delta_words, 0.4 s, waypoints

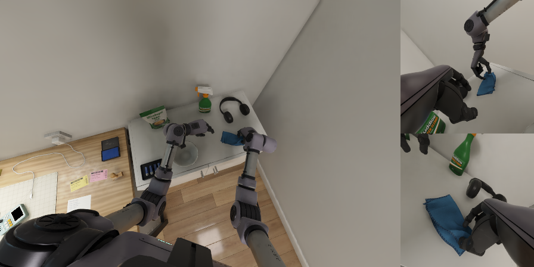R 254 796 274, -5 100 -3, -25 1 97, 12, tips 16 27 123, 22 65 124, 5 44 69, -11 40 61, -27 38 56. L 43 727 286, 45 88 13, -85 47 -25, 25, tips 15 -19 125, 23 -74 126, 5 -44 74, -11 -40 66, -27 -37 60. Base. Camera 870, 0 93 36, 100 0 0

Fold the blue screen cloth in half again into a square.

R down 2 near 1 tipaway 0 open 3t499499501i500502501m500500501r500500501l500501501 L right 0 open 1t500499500i500500500m500500500r500500500l500500500 B500500500
